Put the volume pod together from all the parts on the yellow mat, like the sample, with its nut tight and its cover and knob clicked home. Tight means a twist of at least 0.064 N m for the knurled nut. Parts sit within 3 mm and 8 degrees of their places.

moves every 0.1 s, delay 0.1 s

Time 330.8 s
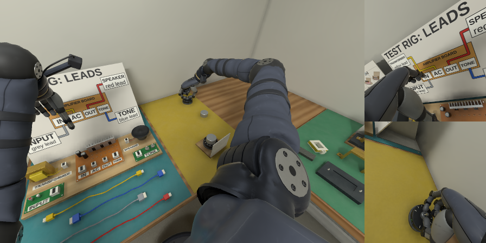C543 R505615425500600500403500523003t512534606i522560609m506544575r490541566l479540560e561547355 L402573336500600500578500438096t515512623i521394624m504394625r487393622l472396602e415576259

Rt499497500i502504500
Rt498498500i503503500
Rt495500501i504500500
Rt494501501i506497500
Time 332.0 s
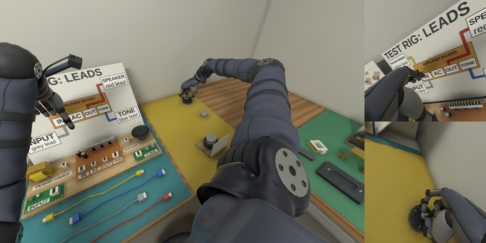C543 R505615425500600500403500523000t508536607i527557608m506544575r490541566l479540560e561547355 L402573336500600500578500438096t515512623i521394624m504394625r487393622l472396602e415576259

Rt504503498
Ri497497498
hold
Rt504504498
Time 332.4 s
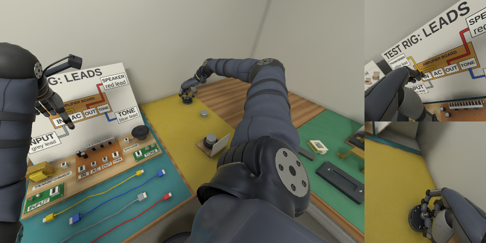C543 R505615425500600499403500523001t508535607i526557609m506544575r490541566l479540560e561547355 L402573336500600500578500438096t515512623i521394624m504394625r487393622l472396602e415576258

Rt504504498
Rt503505498
Rt501502499i500499499
Rt498499499i502502499
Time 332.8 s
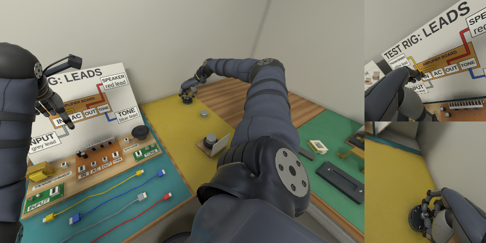C543 R505615425500600499403500523001t509535607i525558609m506544575r490541566l479540560e561547355 L402573336500600500578500438096t515512623i521394624m504394625r487393622l472396602e415576259

Rt497498500i503504500
Rt499497500i501505501
Rt504497500i497505501
Rt508497500i493504500
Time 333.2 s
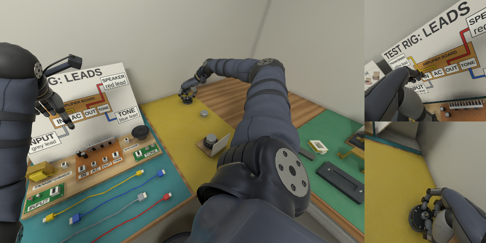C543 R505615425500600499403500523006t507532606i527562609m506544575r490541566l479540560e561547355 L402573336500600500578500438096t515512623i521394624m504394625r487393622l472396602e415576259

Rt509498500i492503500
Rt499500500i501500500
Rt502498500i498501499m500499499r500499500
Rt502498500i497501499l500499500
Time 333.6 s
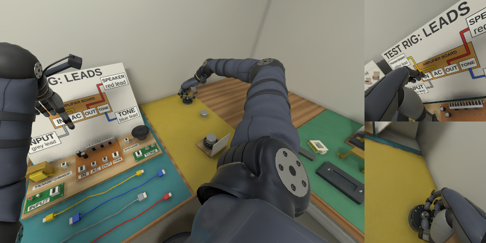C543 R505615425500600499403500523009t513530606i522565609m506544575r490541566l479540560e561547355 L402573336500600500578500438096t515512623i521394624m504394625r487393622l472396602e415576259

Rt504500500i495498499
Rt502505500i498495500
Rt501505500
Rt501504500i501495500
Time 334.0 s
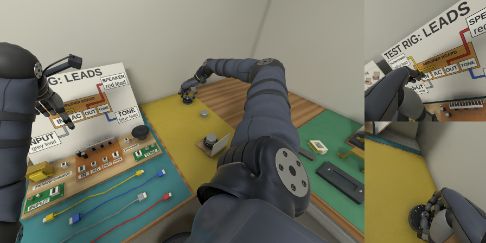C543 R505615425500600500403500523006t517531606i518562608m506543574r490540566l478539560e561547355 L402573336500600500578500438096t515512623i521394624m504394625r487393622l472396602e415576259

Rt501497500i501495500
Rt500499499i500498499r500500499
Rt500502498i500497498m500500497r500500497l501500497
hold
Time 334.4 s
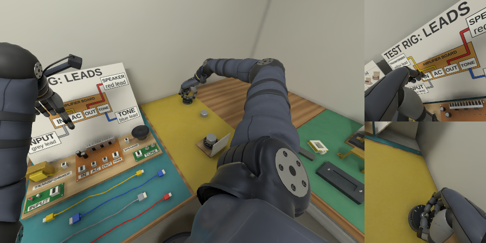C543 R505615425500600500403500523006t517530606i518559608m506543574r490540566l478539560e561547355 L402573336500600500578500438096t515512623i521394624m504394625r487393622l472396602e415576259

Rt501505499i501497499m500500497r500500497
Rm500500497r500500497l500500497
Ri501496498m500500497r500500497
Rm500500497r500500497
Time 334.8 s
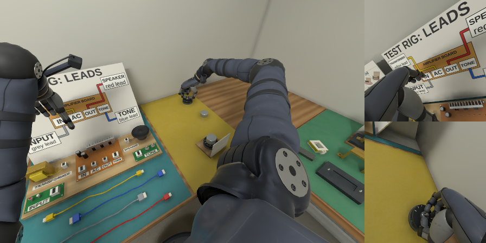C543 R505615425500600500403500523004t518532606i519560608m506544570r490540562l479539556e561547355 L402573336500600500578500438096t515512623i521394624m504394625r487393622l472396602e415576259

Rm500500497r500500497l500501498
hold
Rm500500497r500501498
Rm500501498l500501499
hold
Rr500501499
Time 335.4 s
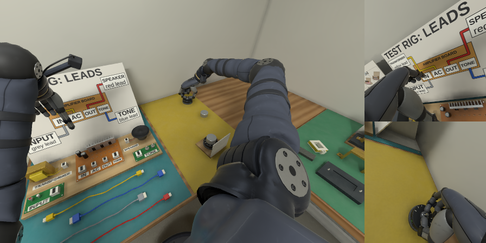C543 R505615425500600499403500523004t518533606i519560608m506544565r490541558l478541553e561547355 L402573336500600500578500438096t515512623i521394624m504394625r487393622l472396602e415576259

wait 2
Ri500497499m500500501r500500501l500500501
Rt500499500i500503500m500500502r500499502
Rt500498500i501505500m500500503r500499503l500499502
Rt497498500i504504500m500500503l501499502
Rt492499500i507501500r500500502l501500502
Rt489501500i509497500m500500502r500500502l500500502
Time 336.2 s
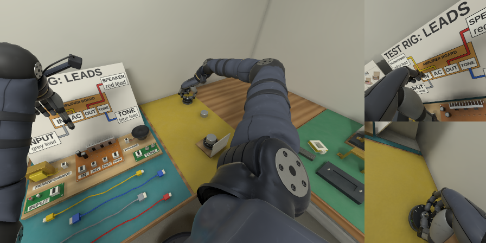C543 R505615425500600499403500523008t516531606i521564608m506544568r490541560l479540555e561547355 L402573336500600500578500438096t515512623i521394624m504394625r487393622l472396602e415576258

Rt491502500i508496500
Rt496504500i503495500m500500502r500500502
Rt502506499i498494499
Rt505508499i495492498l501500501
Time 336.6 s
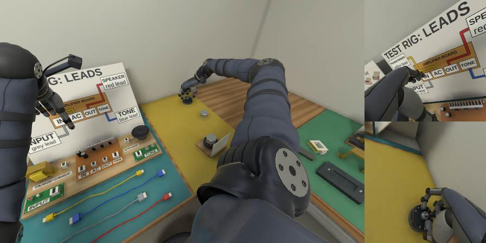C543 R505615425500600500403500523004t506533606i530560608m506544570r490541562l478540556e561547355 L402573336500600500578500438096t515512623i521394624m504394625r487393622l472396602e415576259

Rt506505499
Rm500500501
Rt506503498i497497498
Rt506503498i496497498r500500501
